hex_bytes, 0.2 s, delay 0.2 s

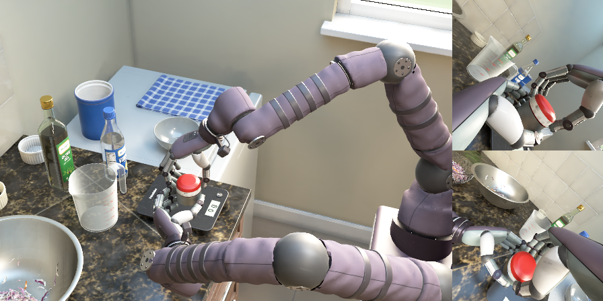R -66 944 1046, 1 100 -1, -100 1 5, 55, tips 15 7 140, 22 77 141, 4 76 141, -12 69 136, -27 72 121. L -68 979 1043, 44 0 90, 90 0 -44, 55, tips 15 -7 140, 21 -77 141, 4 -77 141, -12 -68 136, -27 -71 121. Camera 2008, 2 63 78, 100 -3 0

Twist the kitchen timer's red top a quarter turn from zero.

7FF8007F87E380BB0CA7C8008008008008008008008008008008008008008008007FF8007FB800800800A6480781D8017FD7E78017FA7EC802800800800800800800
